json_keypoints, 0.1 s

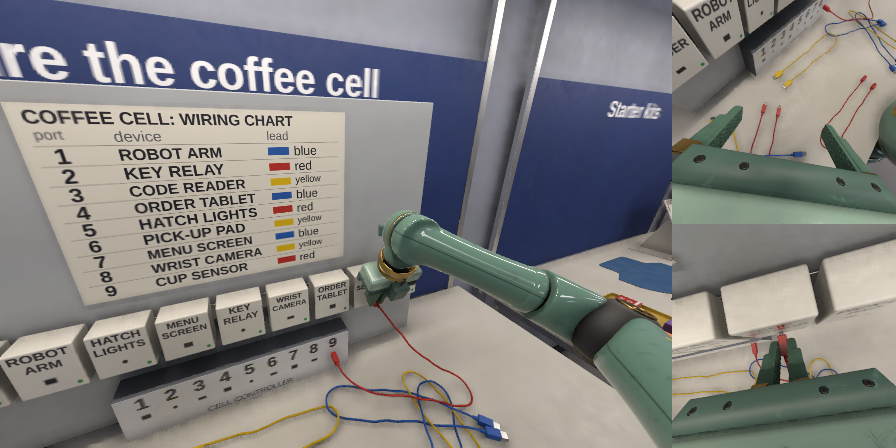R 560 -303 196, 45 -2 -89, -3 -100 0, 11. L 423 316 216, 29 -57 -77, -89 -45 0, 110. Base. Head -24 20. Camera 172 -37 540, 86 -38 -34, -40 -92 0
{"right": {"points": [505.5, -301.0, 302.4, 560.5, -287.4, 195.5, 559.6, -318.4, 195.6]}, "left": {"points": [388.3, 384.8, 308.0, 365.5, 286.9, 215.8, 481.3, 345.9, 216.1]}, "base": [0.0, 0.0, 0.000], "head": [-0.414, 0.351]}

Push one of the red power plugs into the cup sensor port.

{"right": {"points": [510.4, -300.8, 301.6, 566.0, -293.0, 195.1, 565.4, -313.0, 195.1]}, "left": {"points": [389.3, 384.7, 307.8, 366.4, 286.8, 215.5, 482.2, 345.9, 215.7]}, "base": [0.2, 0.0, 0.000]}
